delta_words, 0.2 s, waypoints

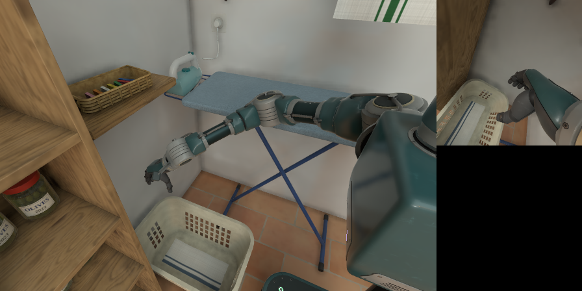R -225 645 553, -3 100 -2, -89 -2 46, 79, tips 15 0 124, 21 94 126, 4 94 125, -12 94 121, -28 94 107. Camera 1320, 0 63 78, 100 0 0

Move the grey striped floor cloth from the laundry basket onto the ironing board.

R left 7 down 56 away 16 ccw 1 open 7t500496500i500504500m500504500r500504500l500504498
